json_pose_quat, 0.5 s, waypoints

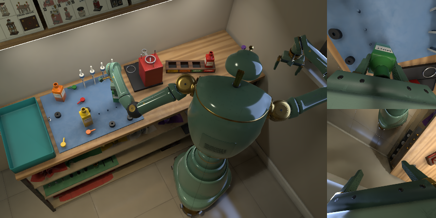R 397 -260 1186, 0 0 -100, 0 100 0, 110. L 94 685 924, 0 1 -100, 95 31 0, 55. Base. Camera -911 89 2451, 53 15 -83, 32 -95 4
{"right": {"position": [0.397, -0.260, 1.186], "rotation": [0.000, 0.000, 1.000, -0.001], "gripper": 0.110}, "left": {"position": [0.094, 0.685, 0.924], "rotation": [0.002, -0.588, -0.809, -0.002], "gripper": 0.055}, "base": [0.000, 0.000, 0.000]}

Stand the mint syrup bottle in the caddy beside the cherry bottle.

{"right": {"position": [0.397, -0.261, 1.186]}, "left": {"position": [0.118, 0.611, 1.098], "rotation": [0.001, -0.584, -0.812, 0.001], "gripper": 0.045}}
